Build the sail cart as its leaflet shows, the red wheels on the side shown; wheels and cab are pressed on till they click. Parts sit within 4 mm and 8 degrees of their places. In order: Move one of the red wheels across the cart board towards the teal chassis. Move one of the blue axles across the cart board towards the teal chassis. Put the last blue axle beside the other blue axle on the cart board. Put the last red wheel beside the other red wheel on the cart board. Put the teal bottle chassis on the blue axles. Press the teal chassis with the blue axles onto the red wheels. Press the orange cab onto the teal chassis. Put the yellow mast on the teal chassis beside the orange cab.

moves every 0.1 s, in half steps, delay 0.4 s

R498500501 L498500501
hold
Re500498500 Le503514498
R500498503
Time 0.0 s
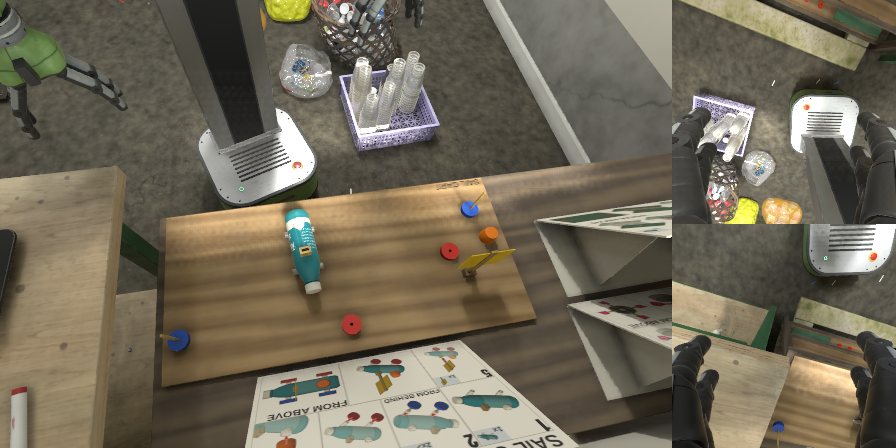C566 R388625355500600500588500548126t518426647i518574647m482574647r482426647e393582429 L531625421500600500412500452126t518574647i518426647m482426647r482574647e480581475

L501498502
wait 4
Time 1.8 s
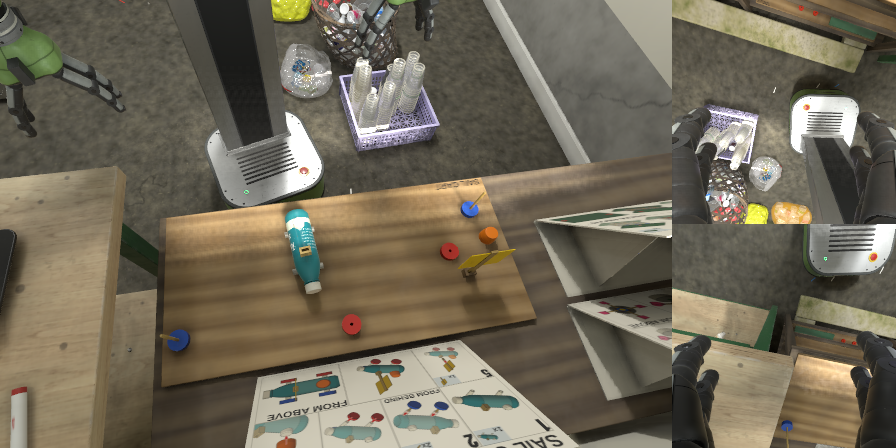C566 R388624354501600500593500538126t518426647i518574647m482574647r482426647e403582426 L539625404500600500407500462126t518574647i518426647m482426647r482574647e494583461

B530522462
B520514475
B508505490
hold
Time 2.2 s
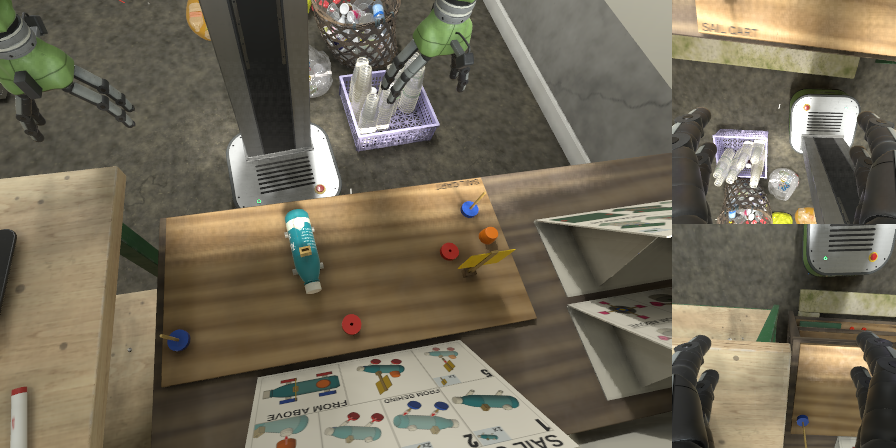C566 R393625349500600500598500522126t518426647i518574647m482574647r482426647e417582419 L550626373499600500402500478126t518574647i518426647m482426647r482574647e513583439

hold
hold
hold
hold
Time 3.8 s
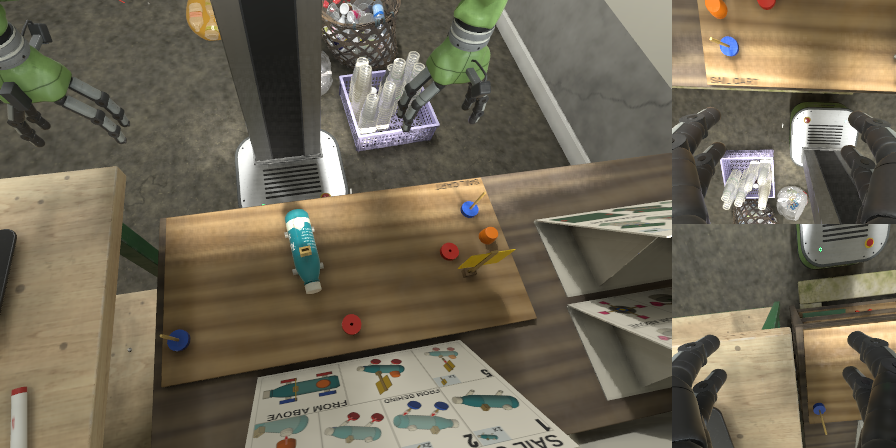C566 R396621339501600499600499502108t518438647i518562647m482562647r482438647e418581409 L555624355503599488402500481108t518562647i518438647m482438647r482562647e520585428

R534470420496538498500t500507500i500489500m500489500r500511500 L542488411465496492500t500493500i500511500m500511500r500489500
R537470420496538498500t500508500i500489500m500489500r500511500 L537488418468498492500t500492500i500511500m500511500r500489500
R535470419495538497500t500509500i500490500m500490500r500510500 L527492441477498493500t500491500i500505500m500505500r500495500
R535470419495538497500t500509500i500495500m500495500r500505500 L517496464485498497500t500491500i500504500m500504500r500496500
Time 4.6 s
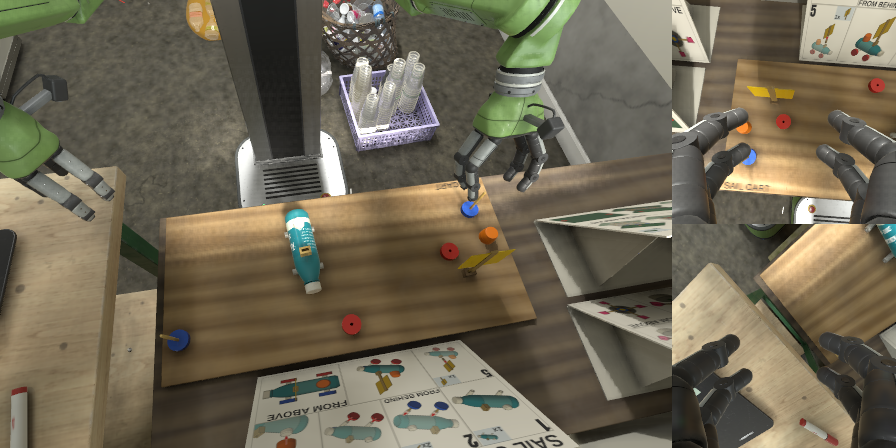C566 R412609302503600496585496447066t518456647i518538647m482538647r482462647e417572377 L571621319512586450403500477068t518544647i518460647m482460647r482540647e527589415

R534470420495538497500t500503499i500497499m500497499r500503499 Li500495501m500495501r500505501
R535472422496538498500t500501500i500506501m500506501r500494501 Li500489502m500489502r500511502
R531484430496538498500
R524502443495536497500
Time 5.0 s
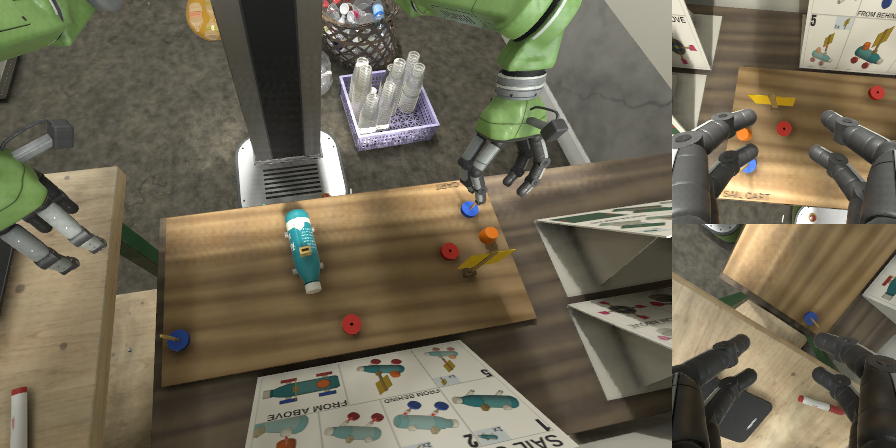C566 R420603284503600495566494425050t518463647i518530646m482530646r482470646e419567360 L571620318512585448403500477047t518536646i518473645m482473645r482527645e527589416

R514534466495536497500e504494482 Le503512495
R504556486496534498500
R500554500496524498500
R498538501494516499500
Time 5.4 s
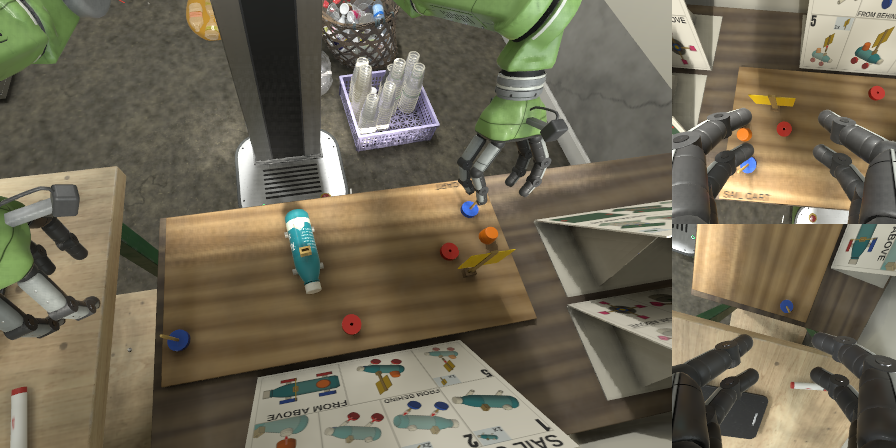C566 R427600268503600493542492410054t518465647i518535647m482535647r482465647e423559347 L571621318512585448403500477060t518538647i518462647m482462647r482538647e527589416

R498522504
hold
hold
hold
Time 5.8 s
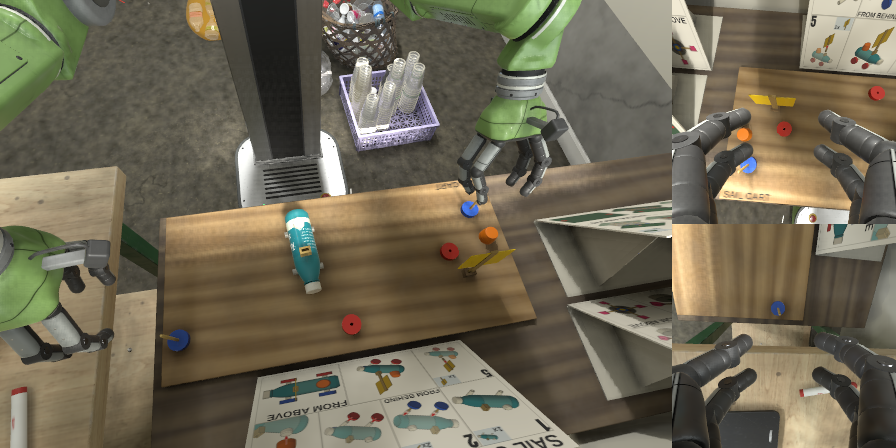C566 R428611266502600490524490403055t518464647i518535647m482535647r482465647e423563348 L571620318512585448403500477060t518538647i518462647m482462647r482538647e527591415

hold
hold
R498496504
L498496504
R498498504
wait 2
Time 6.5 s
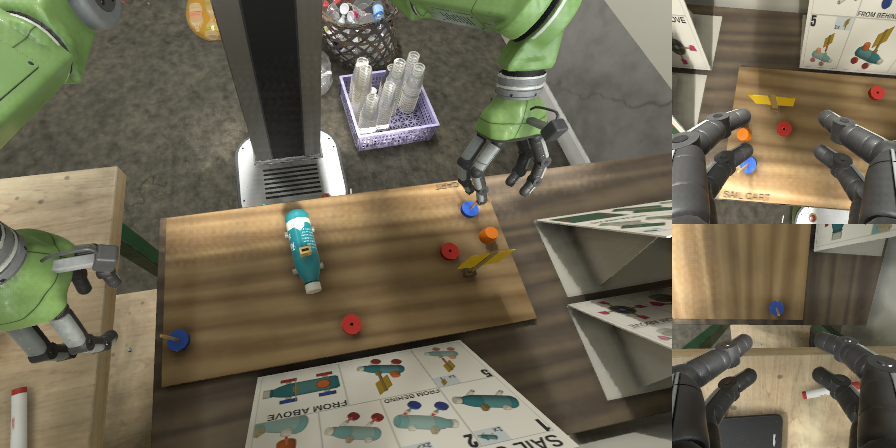C566 R428612266502599490523489403055t518464647i518535647m482535647r482465647e423564348 L571620318512585448403500477060t518538647i518462647m482462647r482538647e527591415

L500500500
R500504503e501508494 L500506500
R500516503e499520496 L500516503
R500528503e499530496 L500526503
R500536503e500536497 L500536503e500532500
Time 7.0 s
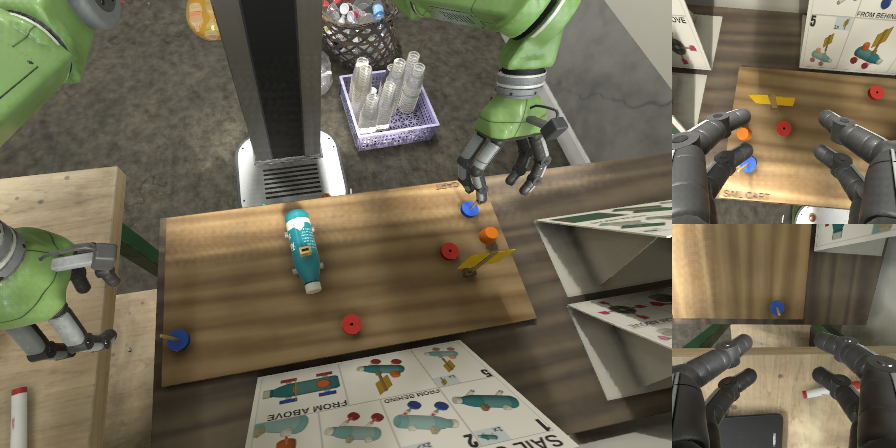C566 R428612266502599490523489403055t518464647i518535647m482535647r482465647e423564349 L571620319512585448403500477060t518538647i518462647m482462647r482538647e527591415

R500546503e499546496 L498548501e500544500
R500554503e500550497 L498556501e500550500
R500560503e499550498 L500558503e500550500
R500550503e500546497 L500550503e500546500
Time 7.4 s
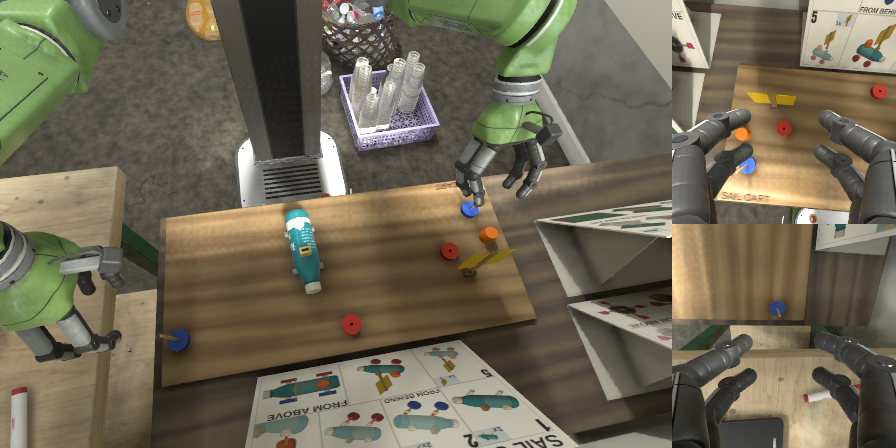C566 R428615266502599490523489403055t518464647i518535647m482535647r482465647e423568349 L571624318512585448403500477060t518538647i518462647m482462647r482538647e527595415

R500544503e500544497 L500544503e502546499
R498540501e500542497 L500542503e500546497
R500544503e500542497 L500544503e500544497
R500540503e500540497 L500540500e500542497
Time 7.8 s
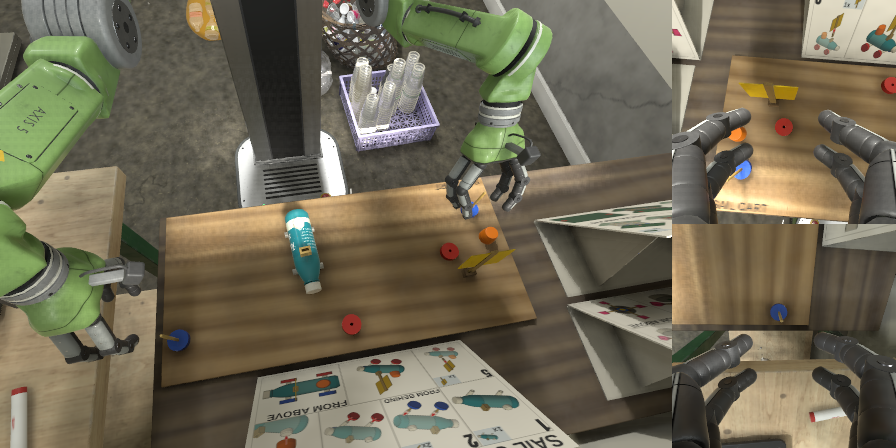C566 R428629266502599490523490403055t518464647i518535647m482535647r482465647e423582349 L571638319512585449403500477060t518538647i518462647m482462647r482538647e527607416

R500538503e500540497 L500538500e502542496
R498538501e499540496 L498538501e500542497
R498542501e499540496 L500542503e502544499
R500542503e500540497 L500542503e502544499
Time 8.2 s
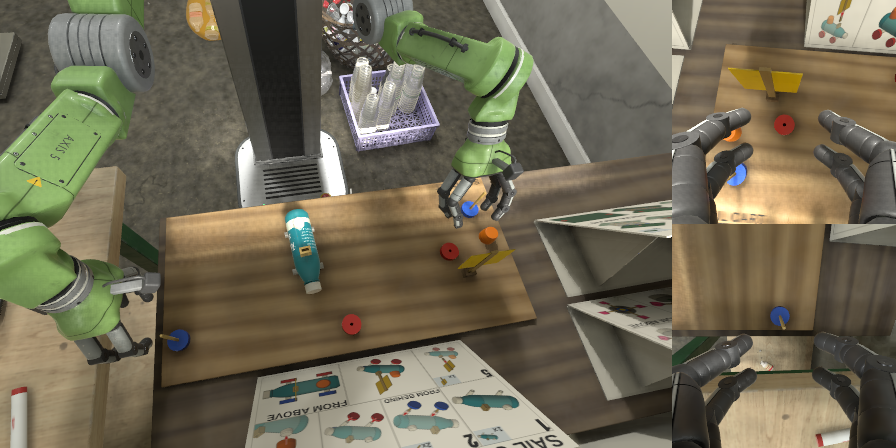C566 R428639266502599490523489403055t518464647i518535647m482535647r482465647e423591349 L571647319512585448403500477060t518538647i518462647m482462647r482538647e527617416

R500540503e500540497 L500540503e500542497
R500532503e499538496 L500532500e502540496
R500522503e499530496 L500522500e503534495
R500510503e499514496 L500510503
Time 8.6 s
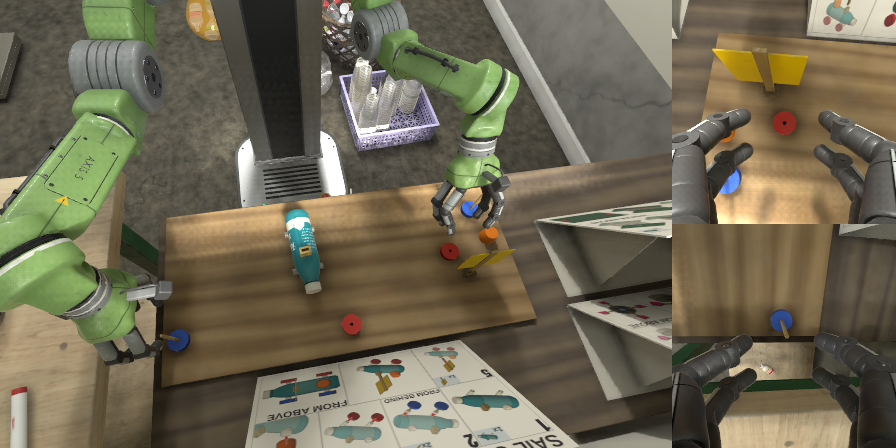C566 R428648266502599490523489403055t518464647i518535647m482535647r482465647e423601349 L571657319512585448403500477060t518538647i518462647m482462647r482538647e527627416

L500502503
hold
hold
hold
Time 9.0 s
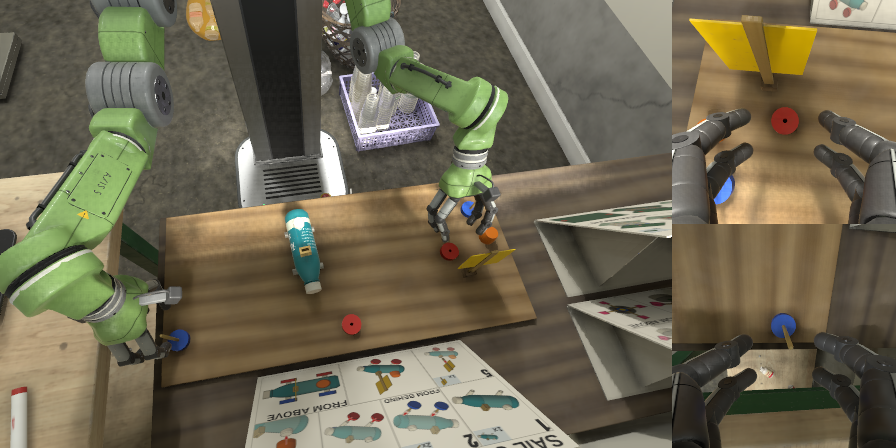C566 R428655266502599490523489403055t518464647i518535647m482535647r482465647e423608348 L571663318512585448403500477060t518538647i518462647m482462647r482538647e527634415

hold
R500510500502502499500 L499510493
R499526498 L500522484t500497500i500503500m500503500r500497500
R499546496 L503540475t500496499i500506499m500506499r500494499
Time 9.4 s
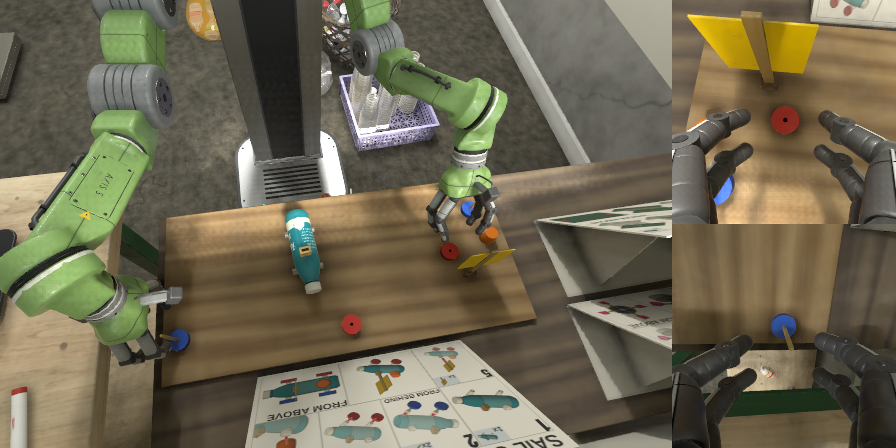C566 R428655266502599490523489403055t518464647i518535647m482535647r482465647e423607348 L571663319512585448403500477060t518538647i518462647m482462647r482538647e527634415

R500564497t500503500i500497500m500497500r500503500 L505554468t500487497i500519496m500519496r500481496
R502570496499500498500t500505500i500495500m500495500r500505500 L507552469t500497499i500504499m500504499r500496499
R502568496t500502500i500499500m500499500r500501500 L505540478t500502501i500496501m500496501r500504501
R502558496t500508499i500489498m500489498r500511498 L503524488i500491502m500491502r500509502
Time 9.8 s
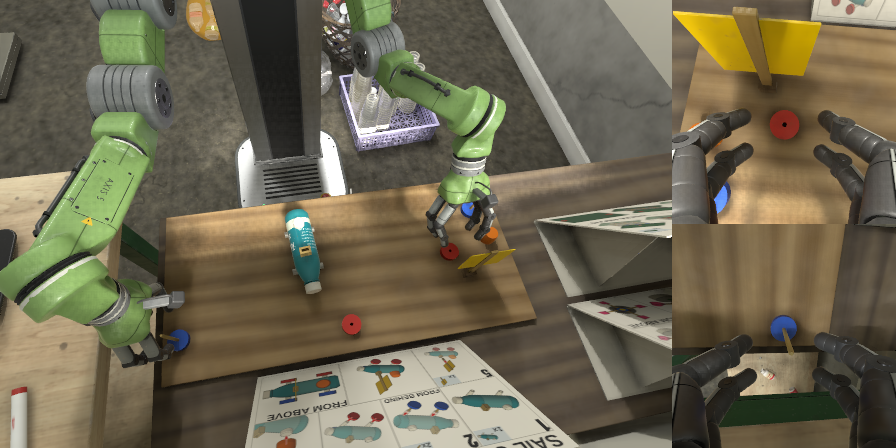C566 R428661265502600491522490403055t518464647i518535647m482535647r482465647e423608348 L571668315512585449403500477056t518536647i518464647m482464647r482536647e528634413

R502546499t500502500i500498500m500498500r500502500 L501512494t500498501i500502501m500502501r500498501
R500528500t500508499i500489498m500489498r500511498 L500506500t500491500
R498516501t500498500i500503500m500503500r500497500 Lt500492500i500507500m500507500r500493500
Ri500503500m500503500r500497500 Lt500493499i500510498m500511498r500487498
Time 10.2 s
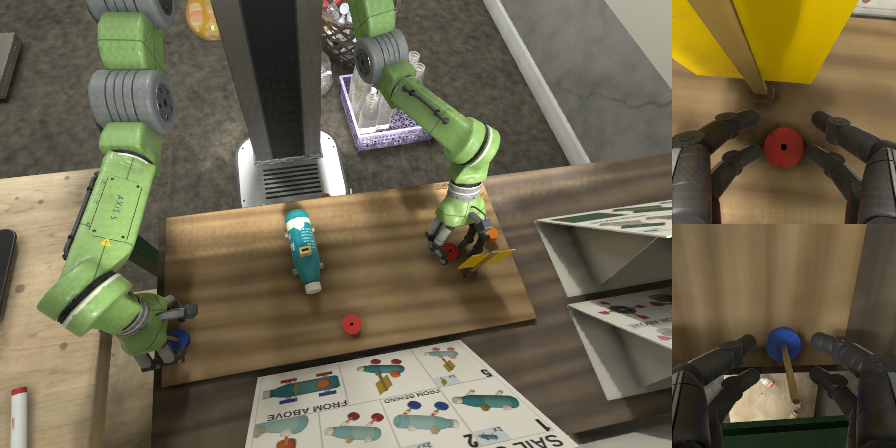C566 R429676264503600491522491403046t518469647i518531647m482531647r482469647e423608347 L573678309512585449403500477051t518534646i518467646m482467646r482533646e529634410

Ri500505501m500505501r500495501 L501504502500500500500t500485495i500524492m500525492r500472492
Rt500502501i500498501m500498501r500501501 Lt500476490i500536484m500536484r500459483
Rt500509501i500490501m500491501r500508501 Lt500478490i500531485m500535483r500462482
Rt500511500i500488500m500488500r500511500 L501500504t500511505i500484507m500499502r500497501
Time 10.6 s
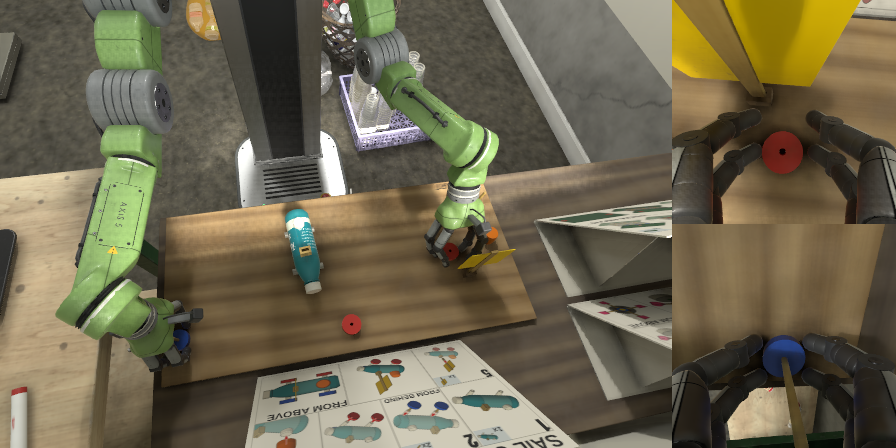C566 R428680263503599490522490403039t518472646i518528646m482528646r482473646e423608346 L572678309512585448403500477035t518525646i518474646m482474646r482531647e530634409

Rt500507498i500492498m500492498r500508498 L497492505500502500500t500514506r500497501
R501502502t500517494i500477491m500476491r500523491 L488480504500504500500r500496501
Rt500525489i500466482m500466482r500534483 L465472510500512500500r500495500
Rt500525489i500465482m500466482r500535482 L441470519500520500500
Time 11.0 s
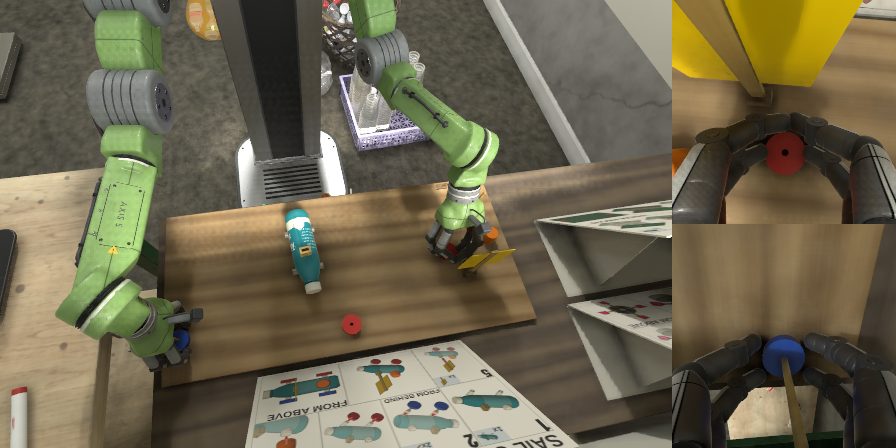C566 R428680264503599490522490403029t518477647i518522647m482522647r482478647e423608346 L572678309512585448403500477000t518510641i518497639m482477646r482526646e530634409

Rt499524488i500466481m500470483 L419474526500528500500m500504499r500495499
Rt499522489i500468483m500471485r500531483 L405480529500532500500r500495499
Rt499521490i500469484m500473486r500529484 L399486531500536500500m500505498r500494499
Rt499520491i500470485m500474487r500528486 L398488529498536501500
